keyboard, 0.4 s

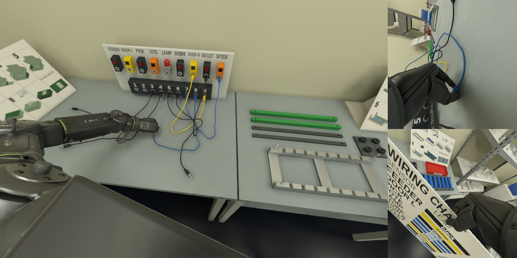R 759 260 -138, -16 98 -10, 80 19 56, 0, tips 12 34 104, 17 44 105, 3 43 104, -11 41 102, -23 41 91. L -191 670 476, 7 84 54, -99 0 12, 4, tips 12 -27 105, 13 -49 106, 5 -37 58, -8 -35 51, -18 -34 46. Base. Head 23 54. Camera 1533, 0 81 58, 100 0 0

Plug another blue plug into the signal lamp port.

L> a1 f1 s1 i15 l2 x4 middle 0 0 1
